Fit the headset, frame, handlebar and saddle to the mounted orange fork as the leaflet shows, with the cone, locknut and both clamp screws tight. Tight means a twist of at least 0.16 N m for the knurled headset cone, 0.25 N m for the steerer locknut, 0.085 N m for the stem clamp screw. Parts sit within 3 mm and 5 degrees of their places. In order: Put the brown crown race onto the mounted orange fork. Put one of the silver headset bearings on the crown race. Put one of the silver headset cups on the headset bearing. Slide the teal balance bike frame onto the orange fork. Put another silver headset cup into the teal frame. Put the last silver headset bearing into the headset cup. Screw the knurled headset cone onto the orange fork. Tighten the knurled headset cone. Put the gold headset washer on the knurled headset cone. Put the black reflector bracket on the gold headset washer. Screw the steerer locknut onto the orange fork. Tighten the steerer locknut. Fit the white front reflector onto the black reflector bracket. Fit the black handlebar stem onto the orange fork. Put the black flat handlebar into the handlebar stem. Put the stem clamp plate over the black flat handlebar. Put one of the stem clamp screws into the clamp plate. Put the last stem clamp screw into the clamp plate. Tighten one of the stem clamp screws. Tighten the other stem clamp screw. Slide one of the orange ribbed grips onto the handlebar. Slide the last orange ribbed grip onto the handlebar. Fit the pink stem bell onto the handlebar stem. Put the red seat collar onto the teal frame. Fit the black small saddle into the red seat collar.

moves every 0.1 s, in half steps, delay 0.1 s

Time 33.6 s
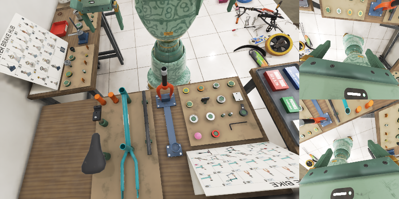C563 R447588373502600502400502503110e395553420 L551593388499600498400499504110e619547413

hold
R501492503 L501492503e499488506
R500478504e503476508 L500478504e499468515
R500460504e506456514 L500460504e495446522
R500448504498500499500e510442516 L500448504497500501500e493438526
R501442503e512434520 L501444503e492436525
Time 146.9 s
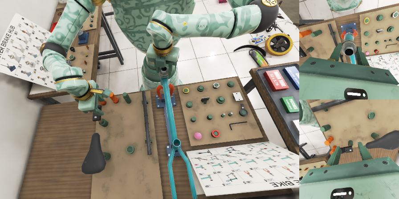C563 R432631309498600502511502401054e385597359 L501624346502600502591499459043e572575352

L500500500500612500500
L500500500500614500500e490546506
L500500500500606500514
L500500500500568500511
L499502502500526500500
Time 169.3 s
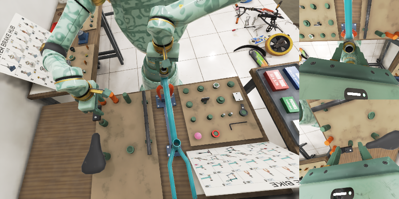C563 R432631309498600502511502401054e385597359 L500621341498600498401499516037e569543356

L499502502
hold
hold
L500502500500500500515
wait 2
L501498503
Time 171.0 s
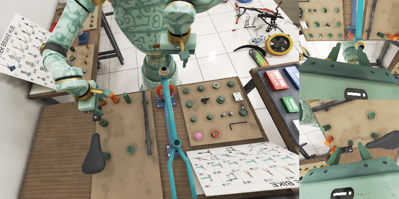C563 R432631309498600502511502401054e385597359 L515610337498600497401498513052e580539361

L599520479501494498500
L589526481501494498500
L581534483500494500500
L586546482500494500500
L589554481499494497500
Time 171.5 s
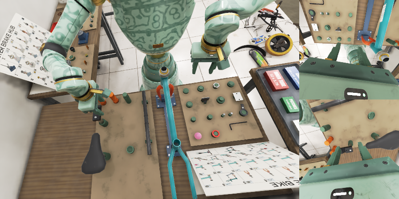C563 R432631309498600502511502401054e385597359 L540617332498600498400498507052e599546370

L590560479499494497500
L587566480500494500500
L587572480500494500500
L585574479498494499500
L583576480498494499500
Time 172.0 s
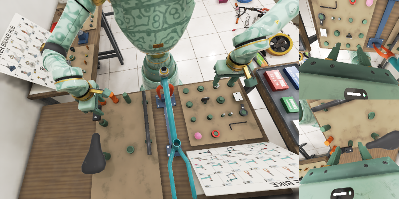C563 R432631309498600502511502401054e385597359 L563634326498600498400498502052e611558378

L580576481498494499500
L579578482498492499500
L579580482498492499500
L576576483498494499500
L574572484498494499500
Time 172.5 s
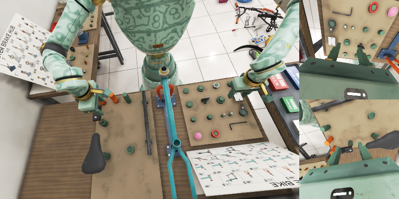C563 R432631309498600502511502401054e385597359 L584655321499600498400499496052e615571382

L566566485498494499500
L560560484
L561564482498496499500
L561570482498494499500
L548572486
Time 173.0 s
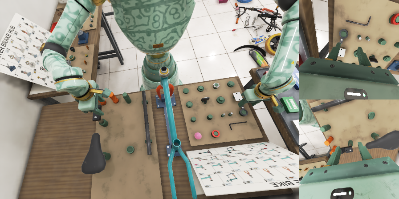C563 R432631309498600502511502401054e385597359 L602673317499600498400499491052e614581382

L525564491
L507536495498498499500
L499512497
hold
hold
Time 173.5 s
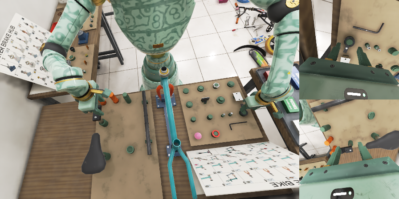C563 R432631309498600502511502401054e385597359 L608684316500600498401499489052e609590379

hold
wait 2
L500510500500508500500
L500522500500516500500
L500530500500520500500
L500532500500520500500e483518489
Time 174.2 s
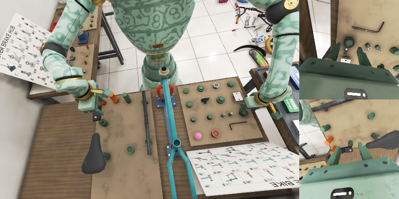C563 R432631309498600502511502401054e385597359 L607686316499600498400499495052e608591378

L498532499499516502500
L500530500500512500500
L500520500
hold
hold
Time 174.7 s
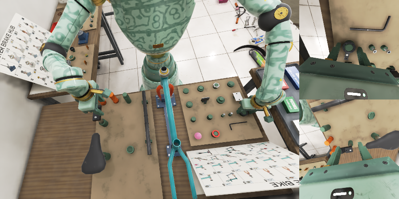C563 R432631309498600502511502401054e385597359 L607694315499600498400499508052e604596376

hold
L500498500500500500460
L500498500500500500460
L500498500500500500460
L499500502500500500490
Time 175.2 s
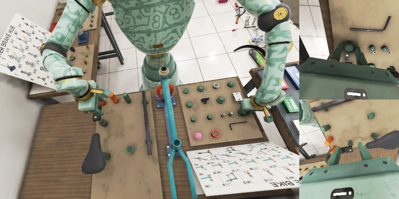C563 R432631309498600502511502401054e385597359 L607694315499600498400499508039e603597376

L499500502500500500490
L499498502500500500490
hold
hold
L500500500
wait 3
L502482501
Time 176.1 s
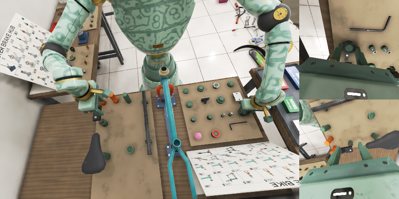C563 R432631309498600502511502401054e385597359 L607694315499600498400499508039e603597376

L502466501
L499452502
L499450502
L499466502
L499486502
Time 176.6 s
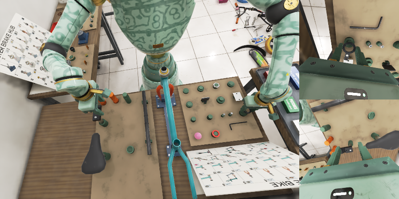C563 R432631309498600502511502401054e385597359 L607684315499600498400499508039e608591378

hold
hold
L477476506497498501500
L451454513496498500500
L435438516496498500500
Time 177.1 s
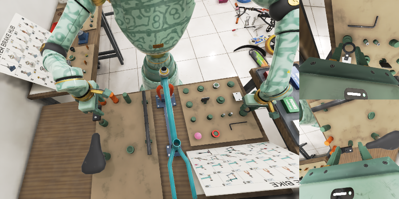C563 R432631309498600502511503401054e385597359 L604681316499600497400499507039e610588379

L432434519496496500500e520454513
L434434518496496500500e514454507
L437436517497496501500
L430430518497496501500
L423424518496496500500
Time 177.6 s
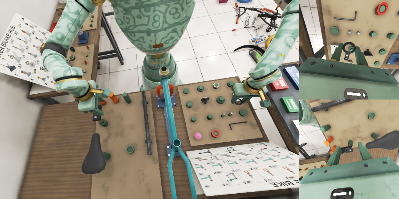C563 R432631309498600502511502401054e385597359 L587664320500600492400500503039e615577383

L420422519496496500500
L420420519496496500500
L417420520497496501500
L416424519497496501500
L414426518496496500500
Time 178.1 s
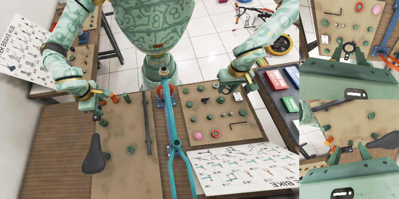C563 R432631309498600502511502401054e385597359 L566643325500599488400500500039e615567382

L415428521496496500500e467450467
L412428522496496500500e463442467
L412432522496496500500
L409436523495496502500
L410444525495496502500
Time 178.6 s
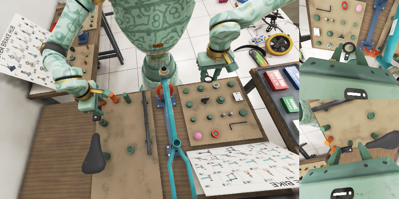C563 R432631309498600502511502401054e385596359 L544625331501599483400500496039e606554373

L417452520
L425462519497498501500
L415466521496496500500
L401470525495496502500
L392474525495496502500
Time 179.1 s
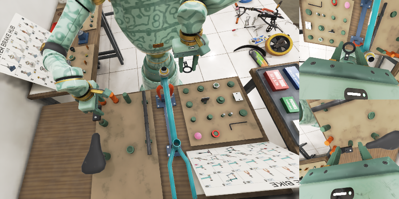C563 R432631309498600502511502401054e385597359 L521614336502598479400500492039e590542365

L397480525495496502500
L422504520496498500500
L452524514
L478524507499500502500
hold
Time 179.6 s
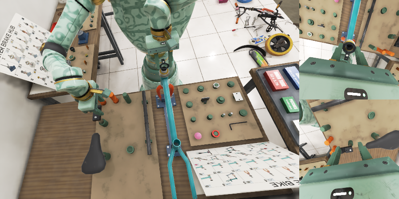C563 R431631309498600502511502401054e385597359 L501614341502597476401500490039e567536358

hold
hold
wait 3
L502500501
L503500499
hold
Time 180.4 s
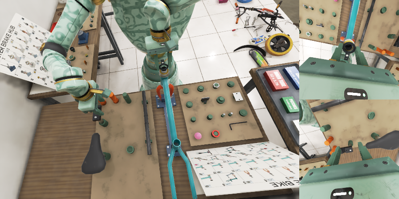C563 R432631309498600502511502401054e385597359 L501615341502597475401499490039e567536358

hold
hold
L500506504500498500500
L500514504
L500514504
L500510500
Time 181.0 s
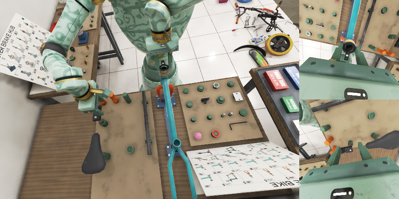C563 R432631309498600502511502401054e385597359 L501616341502597475401499489039e566537357

L502504496
L503502495502500501500
L503502495512500502500
L502504496523498503500
L502506496528498503500
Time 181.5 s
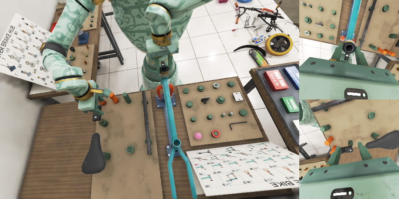C563 R431631309498600502511502401054e385597359 L501618341501598480401499489039e567539357

L502506496526500502500
L501506498515500501500
L503506499504500500500
hold
hold
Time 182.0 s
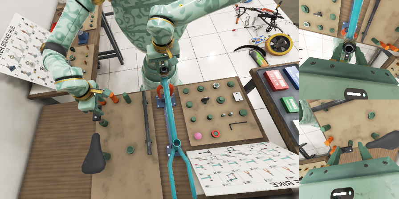C563 R432631309498600502511502401054e385597359 L501620341499600498401499488039e569544355

hold
L503504499
L503508499
L501508498
hold
hold
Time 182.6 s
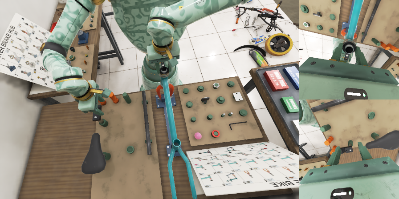C563 R432631309498600502511502401054e385597359 L501621341499600498401499488039e569545355

L503502499500500500514
hold
hold
hold
hold
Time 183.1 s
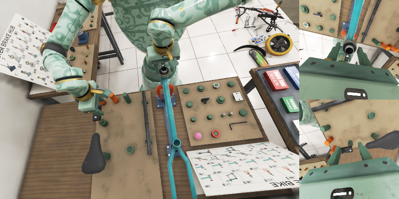C563 R432631309498600502511502401054e385597359 L501622341499600498401499488053e569545355

hold
hold
L500472500
L504444502
L527436509
L556446518e557472530
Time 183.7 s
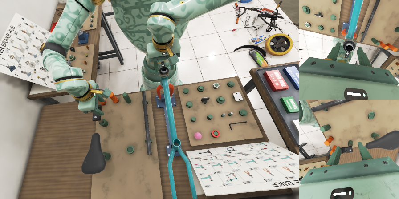C563 R432631309498600502511502401054e385597359 L502616341499600498401499488053e569542356

L581478522e580494533
L595510525500500500494e588512534
L595540525e589532533
L588558526
L583572523
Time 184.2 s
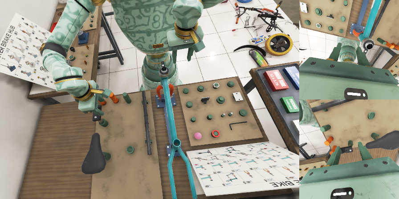C563 R432631309498600502511502401054e385597359 L522613346499600497401498488047e590541365

L579576521
L578580520501502498500
L577582517
L574582518
L573582520
